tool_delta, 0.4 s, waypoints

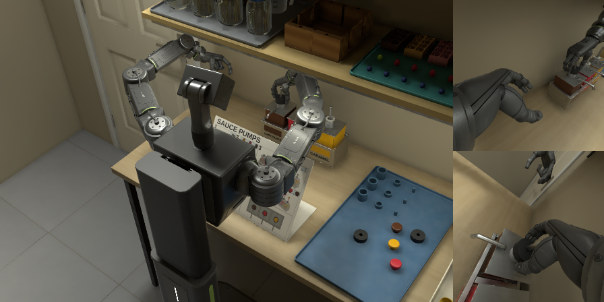R 144 1195 1657, 0 100 -1, -60 1 80, 54, tips 13 6 105, 20 72 105, 5 73 105, -8 34 56, -18 33 50. L -82 1148 1778, 39 76 -51, -80 0 -60, 49, tips 13 -8 104, 20 -70 106, 5 -70 106, -8 -34 55, -18 -33 50. Base. Camera 1391, -4 66 75, 100 6 0

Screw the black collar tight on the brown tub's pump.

R499500499500499500491t500505500i500495500m500495500r500500500l500500500 L500500500500500500499t500501500i500500500m500500500l500500500 B500500500
